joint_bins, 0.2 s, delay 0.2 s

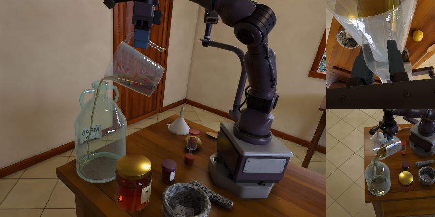R joints -49 45 -100 76 -132 -104 -33, 400 -21 454, 5 -1 -100, -9 -100 0, 22. Camera 407 630 532, -13 -91 -39, -99 10 9

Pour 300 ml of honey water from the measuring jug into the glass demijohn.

130 127 130 126 128 128 125 0
